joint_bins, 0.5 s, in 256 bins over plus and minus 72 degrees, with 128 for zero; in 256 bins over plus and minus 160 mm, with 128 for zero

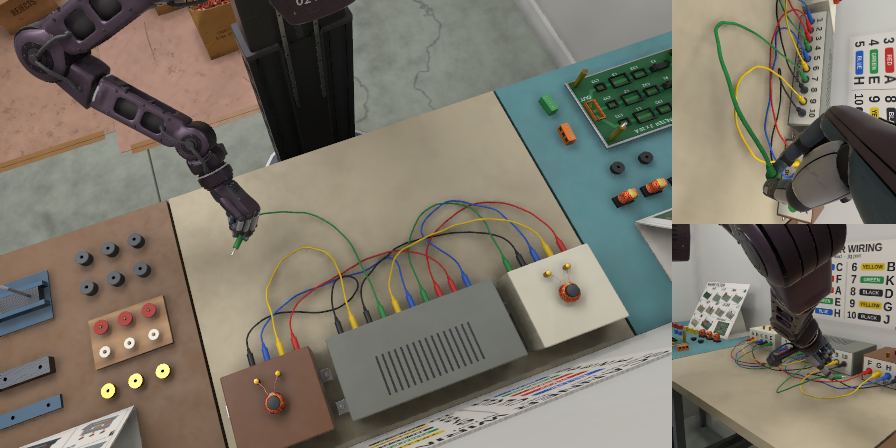R joints -39 63 -13 128 -19 -35 22, 316 -293 97, 43 -44 -79, 71 70 -1, 1, tips 13 30 105, 14 50 106, 5 37 57, -8 35 50, -18 34 45. Torso joints 792. Base. Camera 696 -214 965, -34 11 -93, 42 91 -5

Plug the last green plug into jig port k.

141 152 124 106 139 170 128 0 128 128 128 128 128 128 128 128 128 128 128 128 128 128 128 128 128 128 128
